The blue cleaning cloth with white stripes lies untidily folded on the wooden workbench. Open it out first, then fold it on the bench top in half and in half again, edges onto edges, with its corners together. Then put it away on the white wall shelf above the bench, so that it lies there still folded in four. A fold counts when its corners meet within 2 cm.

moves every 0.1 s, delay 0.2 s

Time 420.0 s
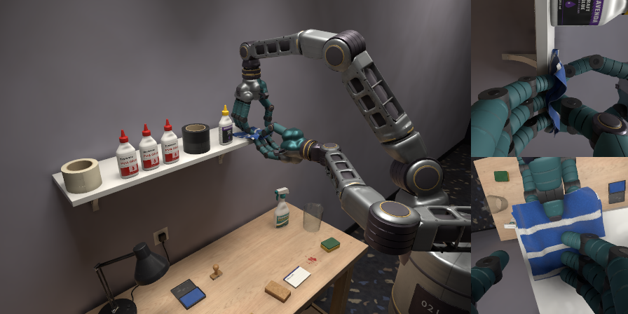C525 R519629607505600502414505449090t500413732i537532735m500532734r463532734e590532521 L532636586434509575494400507001t500516733i537495733m500487737r463494733e597626410

Li500497500r500496501
Lr500496501
Li500497501
Li500496501r500498501
Li500496501
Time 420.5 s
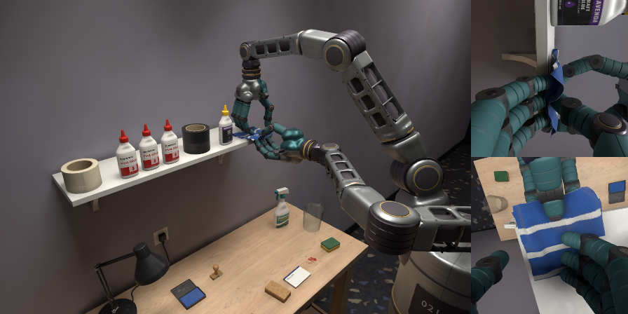C525 R519629607505600502414505449090t500413732i537532735m500532734r463532734e590532521 L532636586434509575494400507001t500516733i537492734m500487737r463490734e597626410

Lr500499500
hold
hold
hold
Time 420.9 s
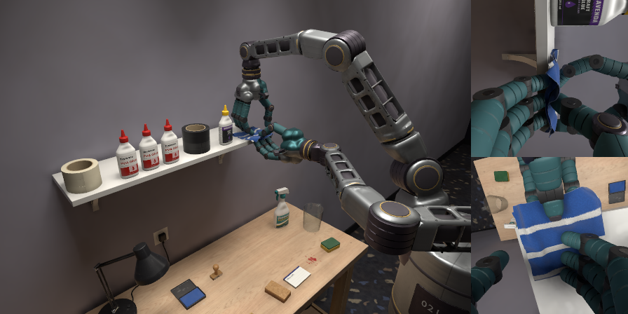C525 R519629607505600502414505449090t500413732i537532735m500532734r463532734e590532521 L532636586434509575494400507001t500516733i537487735m500487737r463488735e597626410

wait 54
R503488499
R504476500
R509470504500498500500
R517473508500496500500
R529482518499494501500
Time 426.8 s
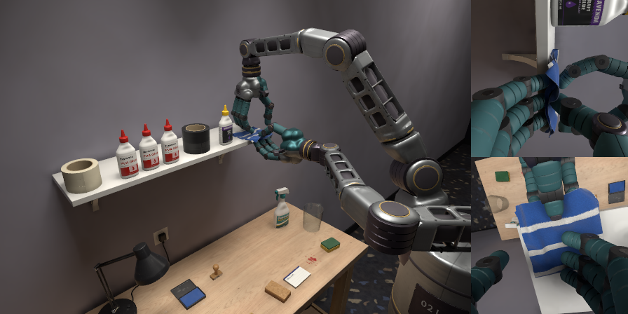C525 R519625608505600503414506449091t500413732i537533735m500532734r463532735e592532521 L532636587434509575494400507000t500516732i537487735m500487737r463488735e597626410

R540492525499492501500
R546498530498490501500
R546498530499490502500 L502498501
R545496530499490501500
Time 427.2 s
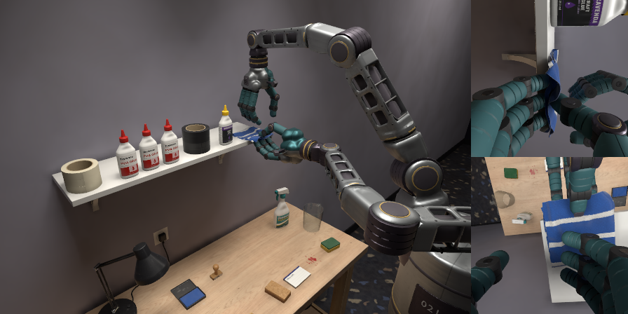C525 R529618614504600502419505441091t500413732i537533735m500532734r463532735e597529524 L532636586434509575494400507000t500516732i537487735m500487737r463488735e597626410

R544497528500490501500
R544498527500491501500
R546499524500490501500
R547501519500488500500
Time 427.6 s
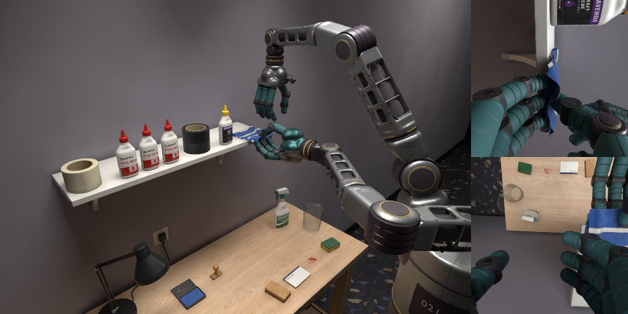C525 R547618627501600500430501429091t500413732i537533735m500532734r463532735e602529528 L532636587434509575494400507000t500516732i537487735m500487738r463488735e597626410

R547504512501485500500
R546508503501483500500
R546509498502482499500 L502498499
R547510496502482499500
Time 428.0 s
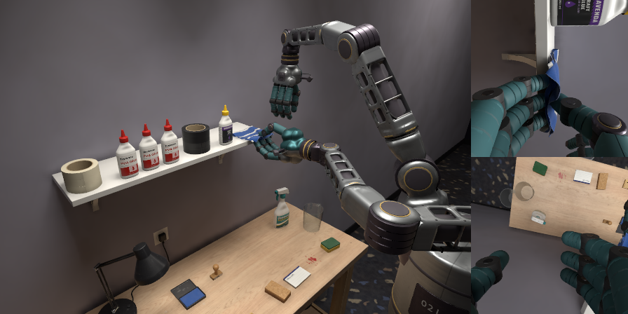C525 R566619635499600499444499417091t500413732i537533735m500532734r463532735e607527531 L532636587434509575494400507000t500516732i537487735m500487738r463488735e597626410

R547510496501482499500
R547510496500482499500
R543510497500484499500
R528506498500490499500
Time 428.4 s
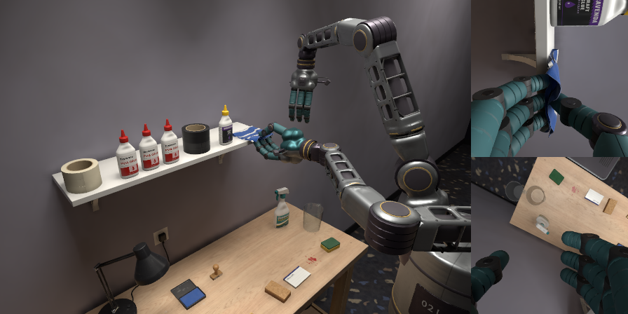C525 R584624635499600500469500405091t500413732i537533735m500532734r463532735e617522528 L532636586434509575494400507000t500516732i537487735m500487738r463488735e597626410

hold
hold
hold
hold
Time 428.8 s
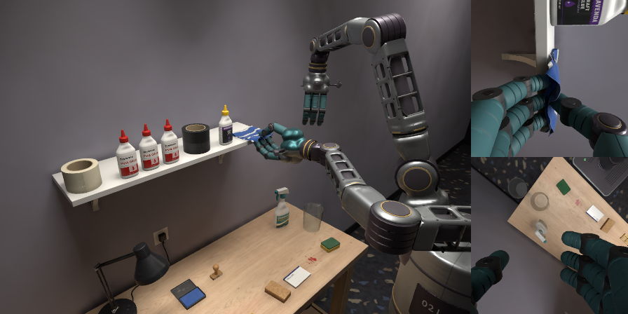C525 R596628634499600500485500401091t500413732i537533735m500532734r463532735e622520526 L532636587434509575494400507000t500516732i537487735m500487738r463488735e597626410

hold
hold
hold
R502499500
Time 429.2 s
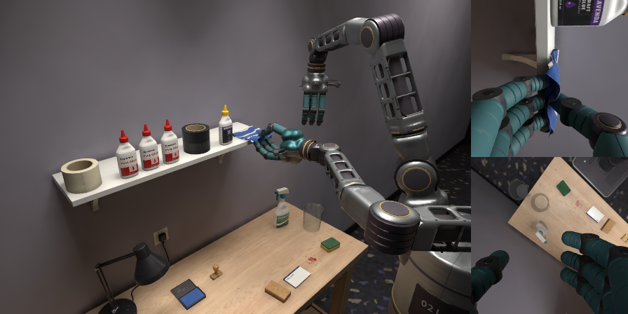C525 R595628634500600500485500401091t500413732i537533735m500532734r463532735e622520526 L532636587434509575494400507000t500516732i537487735m500487738r463488735e597626410

hold
hold
hold
hold
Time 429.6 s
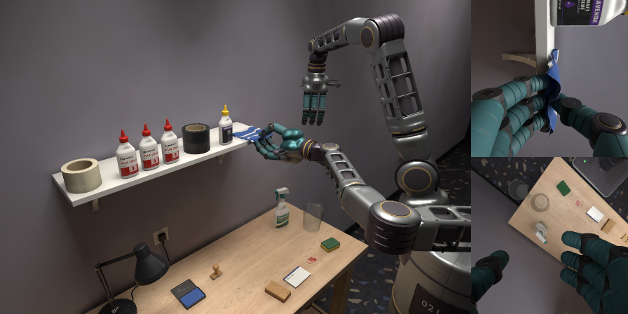C525 R596628634500600500484500401091t500413732i537533735m500532734r463532735e621520526 L532636586434509575494400507000t500516732i537487735m500487738r463488735e597626410

L504491498498500499500
L505484497496500497500
R502498499 L505479497494500495500
L505480498494500494500
